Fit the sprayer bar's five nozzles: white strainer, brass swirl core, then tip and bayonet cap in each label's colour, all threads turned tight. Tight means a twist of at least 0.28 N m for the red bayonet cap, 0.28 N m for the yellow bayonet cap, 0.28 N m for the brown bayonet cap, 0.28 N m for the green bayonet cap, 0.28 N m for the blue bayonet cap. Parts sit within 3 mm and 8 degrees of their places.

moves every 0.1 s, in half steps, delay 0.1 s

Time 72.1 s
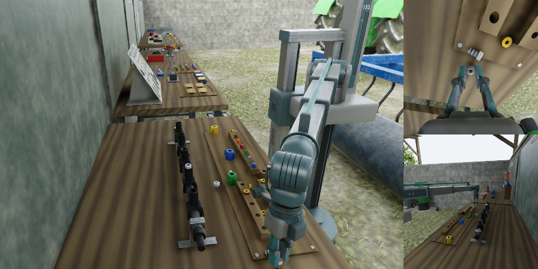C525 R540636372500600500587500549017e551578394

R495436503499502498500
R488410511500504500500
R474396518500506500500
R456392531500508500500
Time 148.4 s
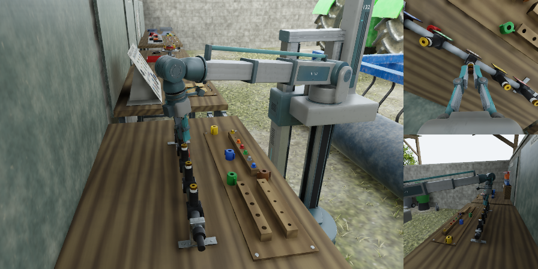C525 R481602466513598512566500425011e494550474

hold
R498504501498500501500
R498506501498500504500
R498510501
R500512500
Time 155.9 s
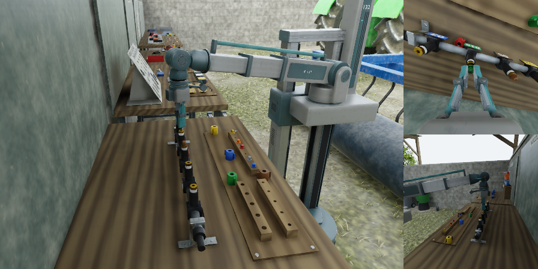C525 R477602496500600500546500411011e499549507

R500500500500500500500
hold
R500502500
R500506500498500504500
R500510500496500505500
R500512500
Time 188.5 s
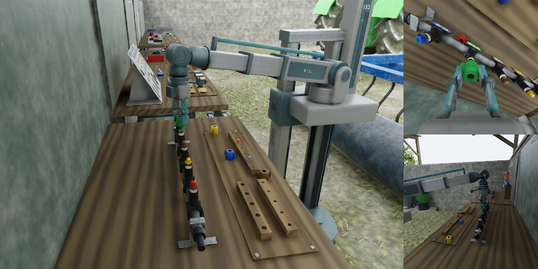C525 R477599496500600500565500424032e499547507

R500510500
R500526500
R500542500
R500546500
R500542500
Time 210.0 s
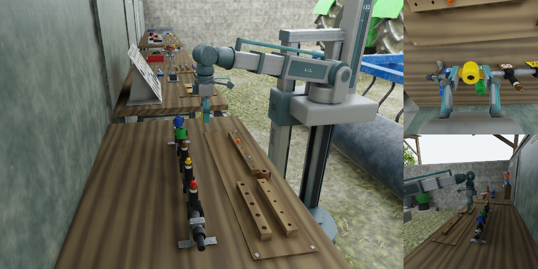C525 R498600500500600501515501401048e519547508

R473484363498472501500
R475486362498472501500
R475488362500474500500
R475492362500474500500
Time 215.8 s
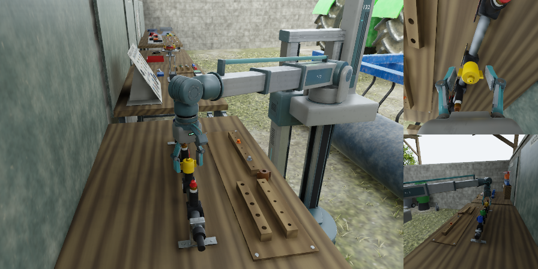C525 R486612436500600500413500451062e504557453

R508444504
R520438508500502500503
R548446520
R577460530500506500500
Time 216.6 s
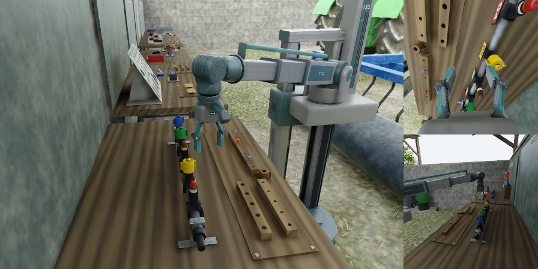C525 R507600445500600500410500456065e524547462

R621526552500512500500
R620534551500512500500
R617544550500514500500
R615552547502512499500
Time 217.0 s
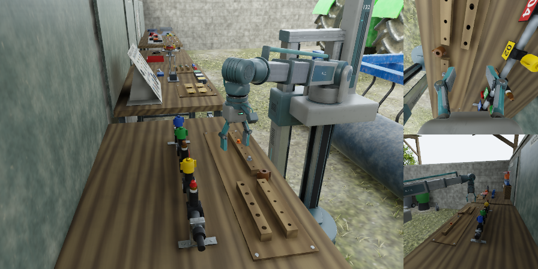C525 R527605453499600500408499462065e544552471

R608562544502512499500
R602574541501510497500
R586584536499510498500
R565588528
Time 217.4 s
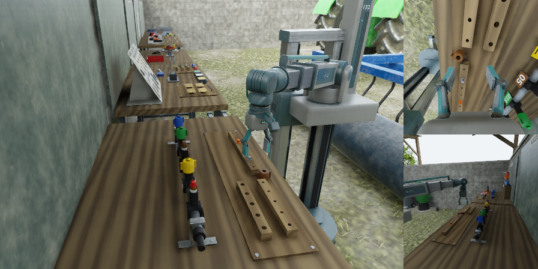C525 R544617460500600500405500468065e560562479

R541582518500506500500
R523568508
R509544503
R501522502
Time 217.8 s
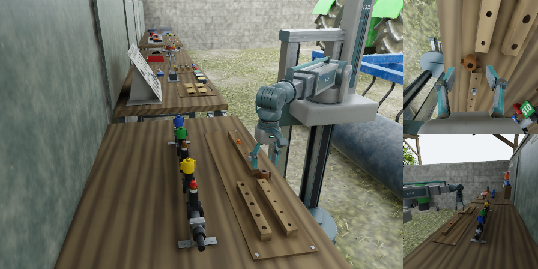C525 R550629462500600500404500470065e565572482

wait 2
R500500500
hold
R500508500
R501528502500502500500
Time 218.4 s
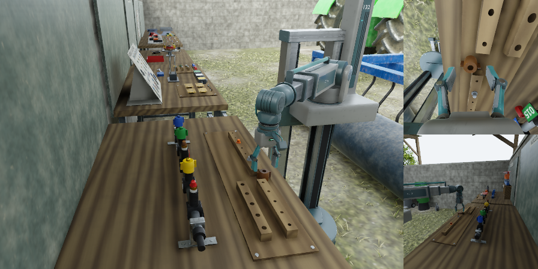C525 R550630462500600500404500470065e565573482

R503544501
R502548499
R502540499
R500526500
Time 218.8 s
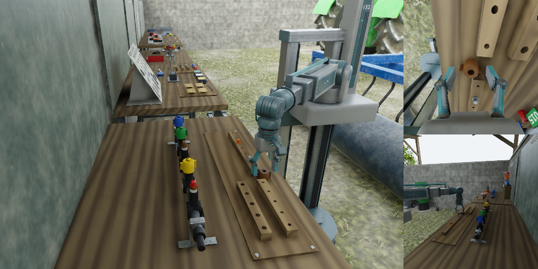C525 R550636462500600500404500471065e565579482

hold
hold
hold
R500500500500500500476
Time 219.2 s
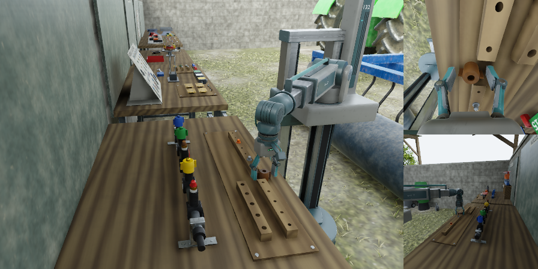C525 R550639462500600500404500471065e565581482

hold
hold
hold
hold
hold
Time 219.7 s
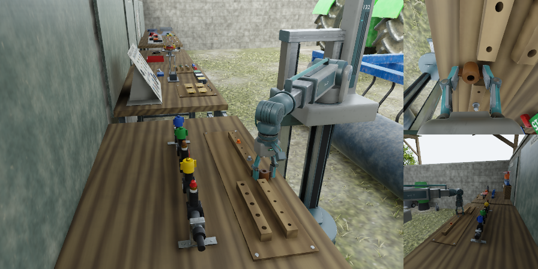C525 R550639462500600500404500471049e565581482

hold
hold
R500488500
R500462500
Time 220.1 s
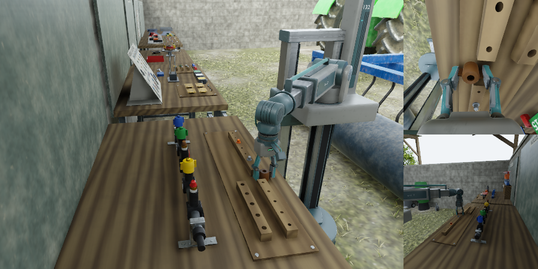C525 R550638462500600500404500471049e565580482

R493430500500494500500
R481400501500486500500
R462384502500476500500
R439380503500468500500
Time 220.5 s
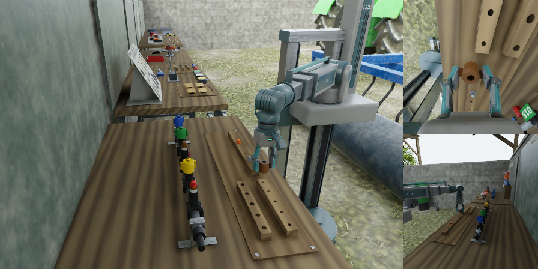C525 R547624463500600500406500465049e563569482

R417388504500460500500
R397400506500456500500
R382416506500452500500
R372430506500450500500
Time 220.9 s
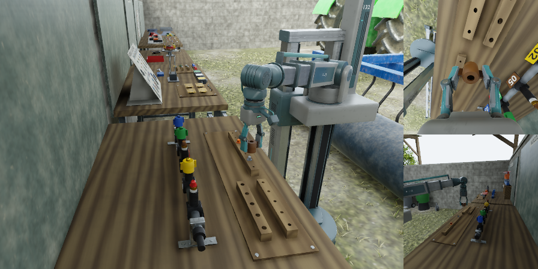C525 R532607464500600500417500444049e549554482

R365442506500450500500
R361452506501450502500
R358464506501452502500
R356474507501456502500
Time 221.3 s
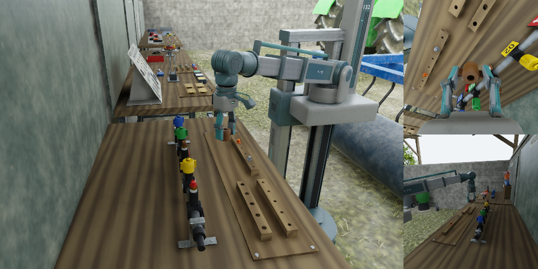C525 R510598465500600500436500423049e528546481

R359484508500460500500
R368496506500466500500
R390508506500474500500
R422522503501482502500
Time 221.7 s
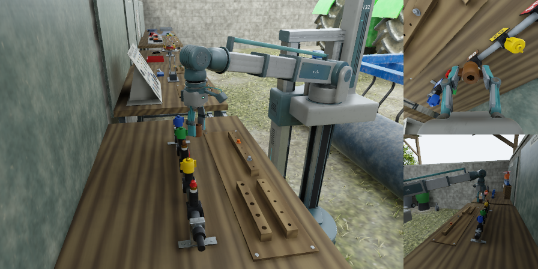C525 R487597466501600500454500411049e507544480

R453526503
R480520502
hold
hold
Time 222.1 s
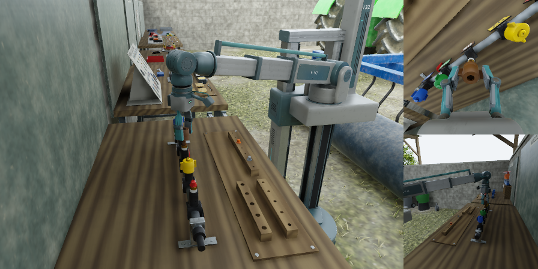C525 R481600466500600500457500410049e502547480

hold
R499518498
R499536498
R499548498
R500546500
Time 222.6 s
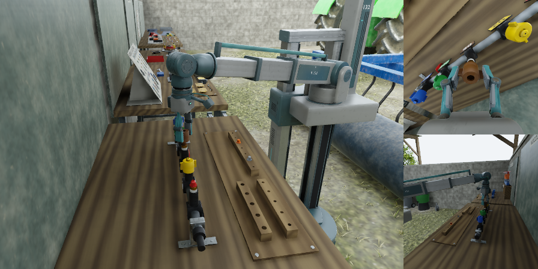C525 R481603466500600500457500410049e502551480

R500536500
R500528500
hold
hold
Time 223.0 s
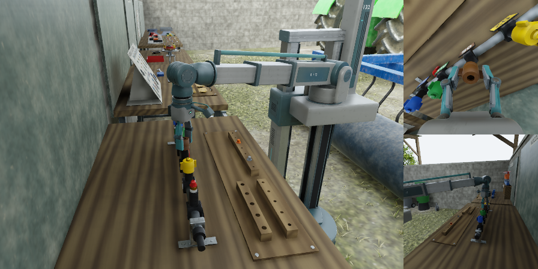C525 R481610466500600500457500410049e502556480

hold
hold
R500506500
R500512500
R500512500
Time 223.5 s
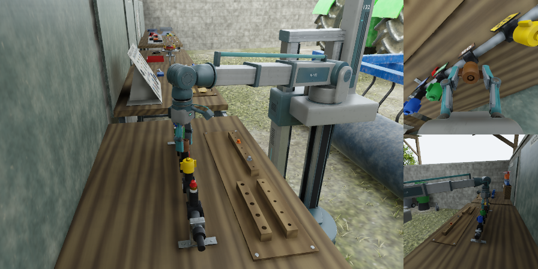C525 R481610466500600500457500410049e502557480

R500508500500504500500
R500504500500524500500
R500502500500552500500
R500502500498584501500
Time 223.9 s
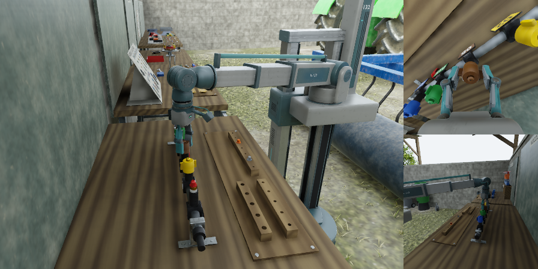C525 R481612466500600500451500413049e502558480

R500502500498608501500
R500502500500624500500
R500502500500630500500
R500502500498630501500
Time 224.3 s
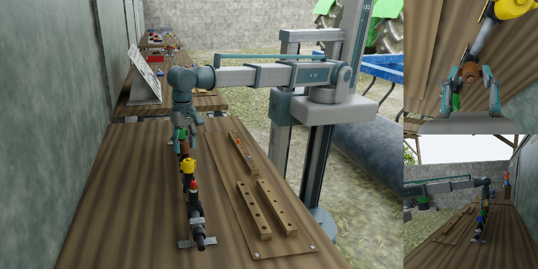C525 R481612466500600500410500456049e502558480

R500502500498626501500
R500502500500608500500
R500502500500586500500
R500502500500560500500
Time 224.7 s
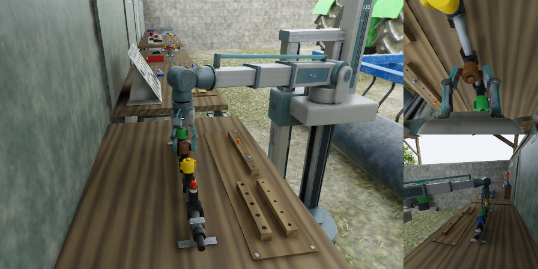C525 R481612466500600500402500522049e502558480

R500502500500540500500
R500502500500524500500
R500502500500516500500
hold
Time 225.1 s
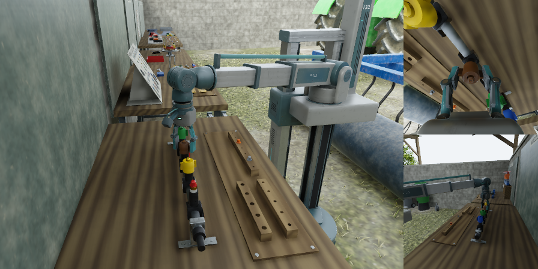C525 R481612466500600500410500543049e502558480

hold
hold
hold
R500502500500504500540
R500502500500504500540
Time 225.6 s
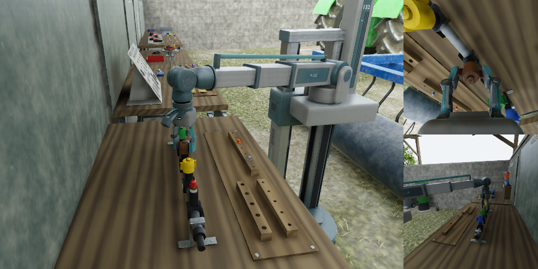C525 R481612466500600500410500544049e502558480

R500502500500504500540
R500502500500504500540
R500500500500502500540
hold
